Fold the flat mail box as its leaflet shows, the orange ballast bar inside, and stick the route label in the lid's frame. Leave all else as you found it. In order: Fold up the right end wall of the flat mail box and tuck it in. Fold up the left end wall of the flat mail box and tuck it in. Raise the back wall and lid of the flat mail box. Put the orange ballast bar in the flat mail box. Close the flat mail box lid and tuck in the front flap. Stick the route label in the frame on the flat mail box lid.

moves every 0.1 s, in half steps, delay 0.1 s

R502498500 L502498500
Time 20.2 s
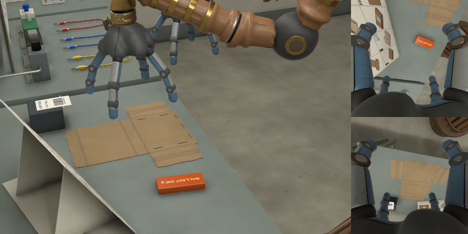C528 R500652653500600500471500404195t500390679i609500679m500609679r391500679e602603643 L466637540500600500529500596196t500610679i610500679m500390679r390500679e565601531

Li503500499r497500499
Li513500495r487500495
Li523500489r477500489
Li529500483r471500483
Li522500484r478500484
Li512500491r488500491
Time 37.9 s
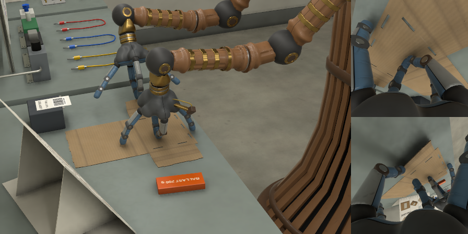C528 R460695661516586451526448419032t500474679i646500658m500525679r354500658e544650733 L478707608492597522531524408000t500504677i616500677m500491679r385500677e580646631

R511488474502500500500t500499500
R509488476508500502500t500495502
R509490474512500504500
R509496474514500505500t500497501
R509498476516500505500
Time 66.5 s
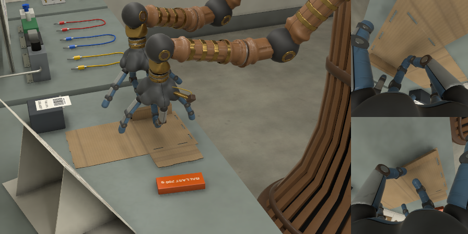C528 R466692644504600493556492417029t500476679i646500658m500525679r354500658e535643721 L478696608492597523530524408000t500504677i615500677m500491679r385500677e579645633

hold
hold
hold
R504498500
R504498500
hold
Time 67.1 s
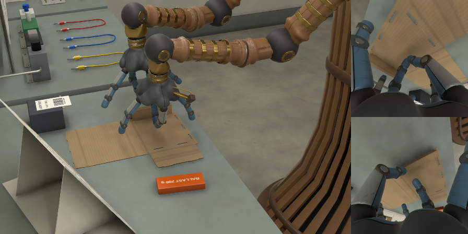C528 R465692644504600493556492417030t500475679i646500658m500525679r354500658e535643721 L478697608492597523531524408000t500504677i615500677m500491679r385500677e578645633

hold
R507498486496506498500t500505500m500494500 L511492476504500500500t500484489i503500499m500529479r497500499
R513498472492512496500 L520482453510500502500t500500497i514500493m500512490r486500493
R518500461490518496500t500505500m500494500 L527480431514500505500t500513501i520500489m500492498r477500486
R520500455490522496500t500505500m500494499 L529482419516500507500t500515502i521500487m500484500r478500486
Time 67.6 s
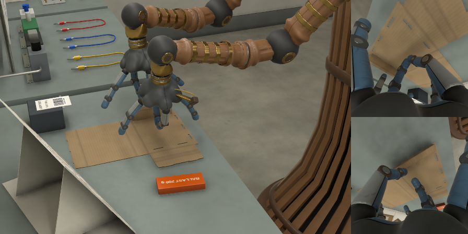C528 R467692641506599489550488414021t500480679i646500658m500520679r354500658e535643720 L480694601491596527530529409000t500506677i624500673m500492678r376500673e578645631

R518500453488522496500t500505500m500494499 L531488413518500507500t500513502i517500487r484500489
R518504455488522496500t500505500m500494500 L531496413518500505500t500510501i511500491r490500492e480492453
R515520465490518496500t500505500m500495500 L531504413520500505500e478488451
R513534472492512496500t500505500m500495500 L529510417520500507500e482490445
R507536486494506498500t500505500m500494500 L525522433514500505500r496500496e488492449
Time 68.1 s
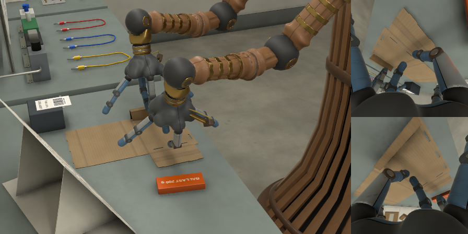C528 R471694629507598480533478408007t500487679i646500658m500513679r354500658e539646715 L487693580487590542528544415028t500524679i645500659m500476679r357500660e575645618

R502536496t500505500m500494500 L518534453510500504500
R502532500t500504498m500494497r500500501 L511534472506500502500
R504530500t500511494i495500504m500484490r504500503 L509528484504498502500
R504526500t500519489i492500506m500474482r507500506 L504512494
R502524502t500523485i492500506m500467476r508500506
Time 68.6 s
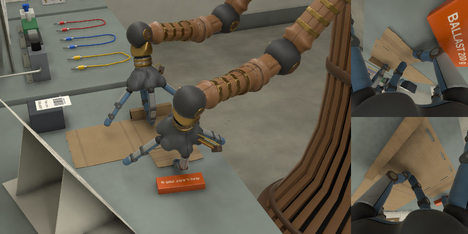C528 R471705627508597477530476408000t500493679i643500660m500507679r357500660e541648714 L491701568483584551527554420030t500525679i645500658m500476679r357500661e575644609

R502520502i492500506r508500506 L500498502498500500500
R502518500i492500506r508500506
R502518500i492500505m500466475r508500505
Ri492500505r508500505 L500500500
Ri492500505r508500505
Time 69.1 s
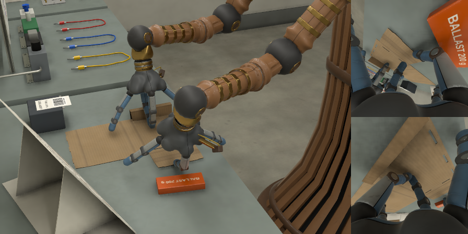C528 R471707627507597477530476408000t500496677i630500669m500508680r369500669e542648714 L491701568483585550527553419030t500525679i645500658m500476679r357500661e575644609

Ri492500505r508500505
Ri492500504r508500504
Ri491500504r509500504
Rr507500503
L498500502
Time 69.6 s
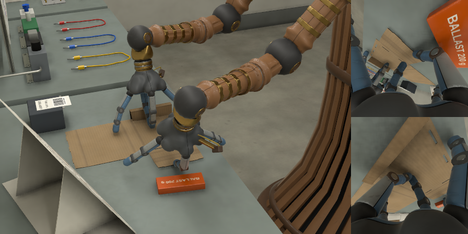C528 R471707627507597477530476408000t500496677i618500676m500508680r382500675e542648714 L491701568483585550527553419030t500525679i645500658m500476679r357500661e575644608

hold
Rr501500501 L500498500
hold
hold
L498510508490500496500
L495518516478500493500
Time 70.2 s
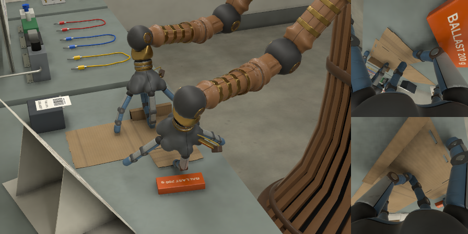C528 R471707627507597477530476408000t500496677i616500676m500508680r385500677e542648714 L491702568483585549527552419030t500525679i645500658m500476679r357500661e574644608

L495516522476500493500
L495510522482500493500
L495504518
L495500514502500500500
L500494506514500505500
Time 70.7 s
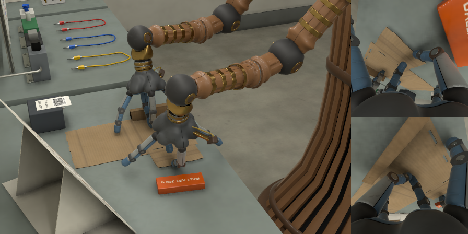C528 R471707627507597477530476408000t500496677i616500676m500508680r385500677e542648714 L489705573488592536529538412030t500525679i645500658m500476679r357500661e578647614

L500486502522500509500
L500480500526500509500e479484485
L500474502528500509500t500496499
L498474508522502507500t500495498
L498476512516502505500t500493497
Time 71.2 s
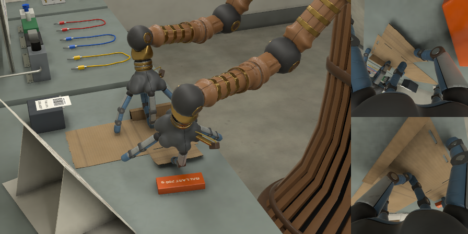C528 R471707627507597477530476408000t500496677i616500676m500508680r385500677e542648714 L489700573482582554526557422034t500529681i645500658m500476679r357500661e575644611

L498484512510500504500t500492497
Lt500492497
Lt500492497
hold
hold
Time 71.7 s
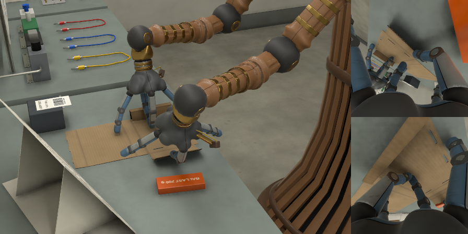C528 R471707627507597477530476408000t500496677i616500676m500508680r385500677e542648714 L489697574480580557525560425029t500524679i645500658m500476679r357500661e573644610

hold
hold
Lt500498499
Lt500499500
hold
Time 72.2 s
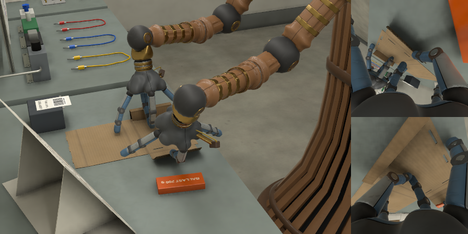C528 R471707627507597477530476408000t500496677i616500676m500508680r385500677e542648714 L489697574480580557525561425027t500522678i645500658m500476679r357500661e573644610

Lt500500501
L498498512500502500500
L495488518498502498500t500501500
L493484526494500498500
L491484530490500498500
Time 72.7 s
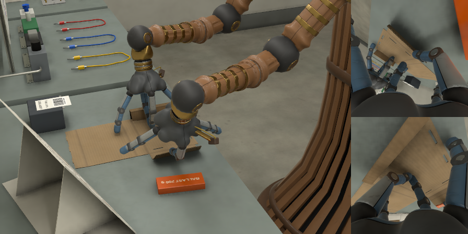C528 R471707627507597477530476408000t500496677i616500676m500508680r385500677e542648714 L488695576481581556526559423029t500524679i645500658m500476679r357500661e573643611

L491488532488502496500t500499500
L491490532488500496500
L491494530488500496500
L493498528486500495500
L493498526484502493500t500501500
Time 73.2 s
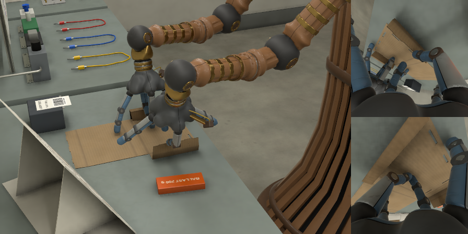C528 R471707627507597477530476408000t500496677i616500676m500508680r385500677e542648714 L486692583485588545528548417029t500524678i645500658m500476679r357500661e575645618

L493498522484502493500e497496520
L495498518488500496500e497496518
hold
L500500502498500500500
hold
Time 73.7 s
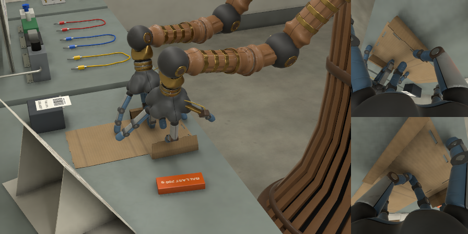C528 R471707627507597477530476408000t500496677i616500676m500509680r385500677e542648714 L485692586488593536529537412031t500526679i645500658m500476679r357500661e576645622

Lt500498500
L500494500
L500480502498500500500
L500476502t500498499
L502486502
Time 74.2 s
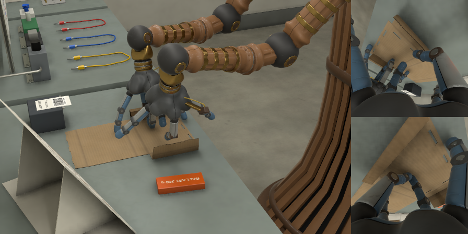C528 R471707627507597477530476408000t500496677i616500676m500509680r385500677e542648714 L485689587488593534529536412029t500524679i645500658m500476679r357500661e576645622

Lt500501500
Lt500501500
hold
hold
L509506470504500500500t500498500m500502500r497500497
Rt500515490i499500501m500471480 L518512441512500502500t500495500m500505500
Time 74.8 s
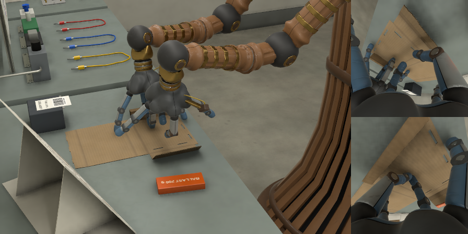C528 R471707627507597477530475408000t500496677i616500676m500509680r385500677e542648714 L485689586488593535529537412030t500525679i645500658m500476679r357500661e576645623

Rt500513492m500474483 L521516435522500507500
Rt500511494m500477486 L520516443526500511500t500495500m500505500e484488455
Rt500509494m500479487 L518522453526500509500t500495500m500505500e486488459
Rt500508495m500480488 L513526464522500507500t500495500m500505500
Rt500507496i501500500m500481489 L509524480514500505500t500495500m500506500
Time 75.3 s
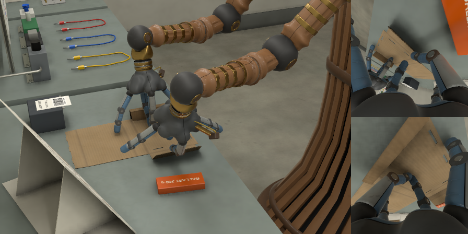C528 R471707627507597477530476408000t500496677i615500677m500509680r385500677e542648714 L490694571483583553526556421015t500517679i645500658m500482679r358500661e573643611

Rm500482489 L504518496t500495500m500506500
Rt500507496m500483490 L500516510498498500500t500495500m500506500
L495512516492498500500t500495500m500506500
Ri499500500 L493500520486500495500t500495500m500506499
Rt500506497m500483491 L493490522480500493500t500497499m500505498
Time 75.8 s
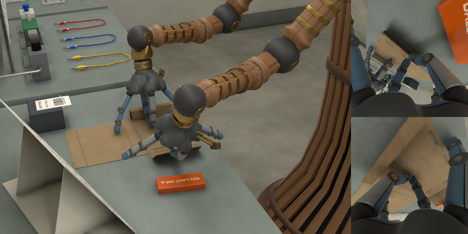C528 R471707627507597477530476408000t500496677i616500677m500509680r385500677e542648714 L490698571482582555526558423001t500510679i645500658m500490680r358500662e573644609

L491486530472500491500t500494497i496500504m500510495r498500498
Rm500484491 L491488534466500489500t500491495i492500506m500515492r503500502
Rt500505497i501500500m500485491 L489490536466500487500i492500506m500514492r506500505
Ri502500499m500485492r498500499 L491496534466500489500i492500506r506500505e505502534
Ri502500499m500484491 L491502528468502491500i492500506r504500503
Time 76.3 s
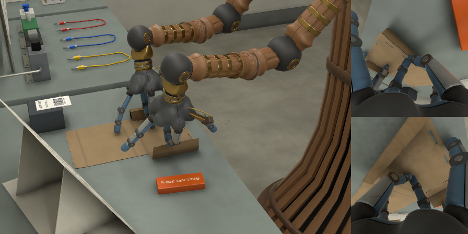C528 R471707627507597477530476408000t500496677i616500677m500510680r385500677e542648714 L487695578491595528531530410000t500507679i637500664m500492680r365500667e577646618

L493508524472502491500i492500505r504500503
Ri499500500r500501500 L495512516478500491500i492500505m500514492
Rr501500500 L498516512482500493500i492500505r503500502
L500518508486500495500i492500505m500514492
L500520506490500496500t500498499i493500503m499507496r499500499
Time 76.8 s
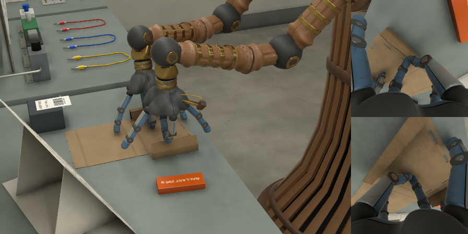C528 R471707627507597476530475408000t500496677i616500677m500510680r384500677e542648714 L486696583497600507531507405000t500504677i625500672m501494679r371500671e579647624

L502524504490500496500i499500500r496500497
L502528502490500496500i504500498
L504530498490500496500i506500497r498500499
Rr500500501 L504530494492500496500i505500497
Lr499500499
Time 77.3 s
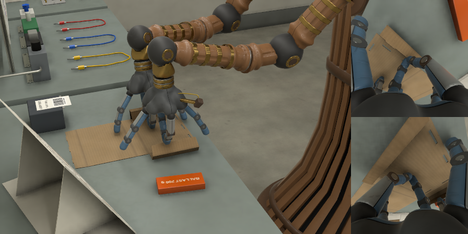C528 R471707627507597476530475408000t500496677i615500677m500510680r384500676e542648714 L485699584500600499531499405000t500502676i625500673m501491680r367500668e580647625

Li502500499r497500498
Rr501500500 Lt500498499m499507496
Lr499500499
Rt500508495i502500500m500480488r498500499 L504500498m499504498
Rt500514491i504500499m500471480r496500498 L504486496502500500500t500499500m500501500
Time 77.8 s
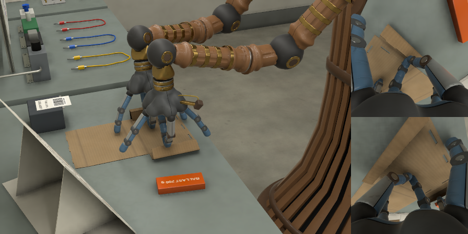C528 R471707627507597476530475408000t500496677i616500677m500510680r385500677e542648714 L486700584501600497531497405000t500503677i628500671m501494679r365500667e580647625

Rt500518487i502500499m500465474r497500499 L504470492506500502500t500502500i502500499m500498500r498500499
Rt500519487i499500500m500465474r500500499 L504468488t500505500i506500496m500499498r496500497
Ri498500501r502500501 L507476486t500510501i511500492m500493499r493500495
Ri498500501 L507486486498500498500t500514502i512500491m499487500r493500494
L507496484496500498500t500513501i510500492m499489499r493500494
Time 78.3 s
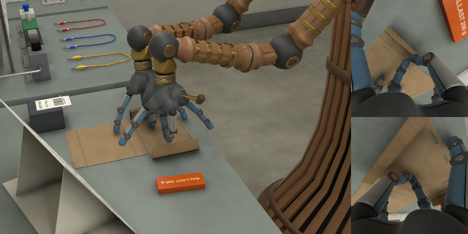C528 R471707627507597476530475408000t500497677i617500676m500509680r383500676e542648714 L487694581500600499531499405005t500511678i636500665m501487679r360500663e579647624

L504510490494500498500i507500495
Rr501500500 L502522496494500498500t500504500i504500497m500497500r497500497e500498504
L500526500i502500498
L502526502498500500500
L502522500i501500499
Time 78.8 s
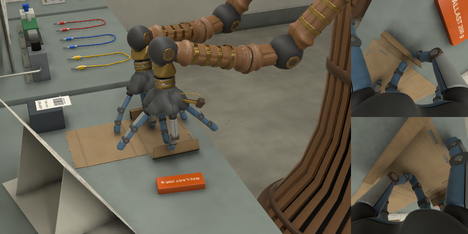C528 R471707627507597476530475408000t500497677i616500677m500509680r385500677e542648714 L487698580502600495531495405026t500522679i645500658m500477679r355500658e580647624

L502514500
L502506498
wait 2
L500500500
Lt500498500m500503500
Lt500495500m500505500
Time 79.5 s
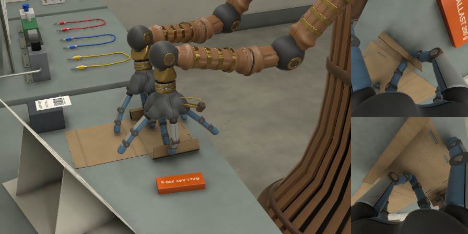C528 R471707627507597476530475408000t500497677i616500677m500509680r385500677e542648714 L487701580502600495531495405026t500522679i646500657m500477679r354500658e581648624

Lm500506500
Lt500495500m500506499
Lt500495500m500506499
Lt500495500m500506500
Lt500495500m500505500
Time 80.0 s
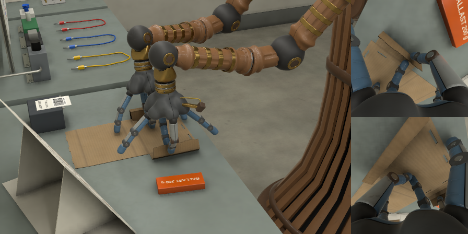C528 R471707627507597476530475408000t500497677i616500677m500509680r385500677e542648714 L487701580502600495531495405011t500515679i646500657m500485679r354500658e581648624

Lt500495500m500505500
Lt500500499m500506500
Lt500499499m500502499
L502498500498500500500t500493496i497500502m500509494r502500502
L500492502488500496500t500485491i493500506m500519485r506500505
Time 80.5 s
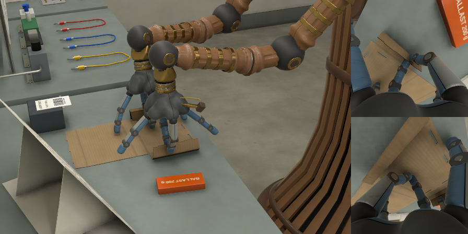C528 R471707627507597476530475408000t500497677i616500677m500509680r385500677e542648714 L487701580502600495531495405001t500512679i646500657m500491679r354500658e581648624

L498484506480500493500t500479486i492500506m500529478r508500506
L495478514474500491500i492500506r508500506
L495476518474500491500i492500506m500527479r508500506
L493476524476498493500i492500505r508500505
L491474530476500493500i492500505r508500505
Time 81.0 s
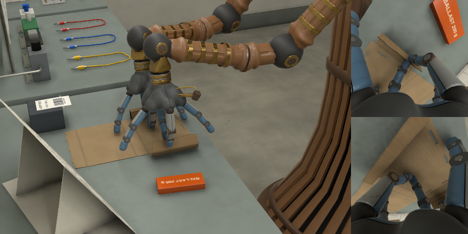C528 R471707627507597476530475408000t500497677i616500677m500509680r385500677e542648714 L487697582508597477530476408000t500508677i636500666m500493677r364500665e580647627

L491478534478500493500i492500505r508500505
L491484532482500493500i492500505r507500504
L493490520i492500504m500527480r507500504
Li492500504r507500504
L502496500500500500500i493500504r506500503
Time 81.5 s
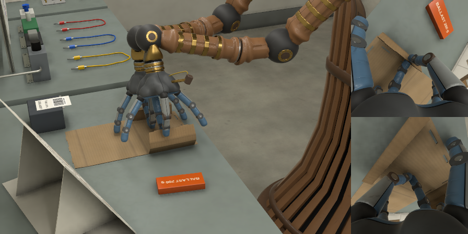C528 R471707627507597476530475408000t500497677i616500677m500509680r385500677e542648714 L484693588513591461529459413000t500508677i623500673m500493677r376500672e577644631

Li495500503r506500503
hold
L502498500t500486491m500521486
Lt500495497i501500499m500507496r499500500
Lt500501500m500499500r498500499
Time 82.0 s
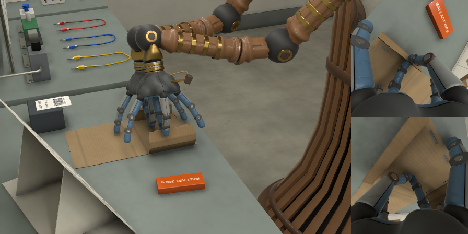C528 R471707627507597476530475408000t500497677i616500677m500509680r385500677e542648714 L484693588513591461529459413000t500508677i616500677m500493677r383500676e577644631

Lt500501500r498500499
Lt500502499m500499499
Lt500502499m500499499
Lt500506500i506500498m500494499r495500497
Lt500512501i517500491m500487500r485500492
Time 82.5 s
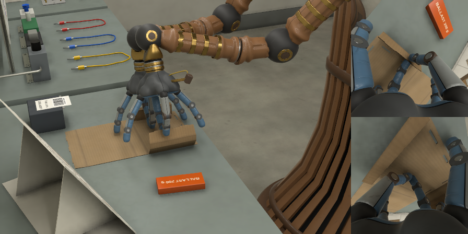C528 R471707627507597476530475408000t500497677i616500677m500509680r385500677e542648714 L484693588513591461529459413001t500511677i617500676m500490678r381500675e577644631

Lt500511502i520500488m500487502r480500488
Li516500489r482500488
Lt500503501i512500490r488500491
Li508500493r493500494
Li506500495m500499500
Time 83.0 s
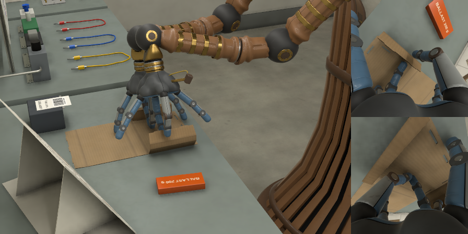C528 R471707627507597476530475408000t500497677i616500677m500509680r385500677e542648714 L484693588513591461529459413027t500523679i638500664m500477679r360500663e577644631

Lr498500498
hold
Lr499500499
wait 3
L502502498
hold
hold
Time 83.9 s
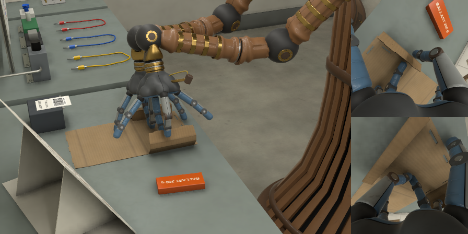C528 R471707627507597476530475408000t500497677i616500677m500509680r385500677e542648714 L484693588513591461529459413029t500524679i646500657m500476679r354500658e577644631

hold
L502488496510500504500
L502478492520500507500
L504472488528500509500e492496496
L505472484534500511500e490496494
L507478480536500511500e491496486
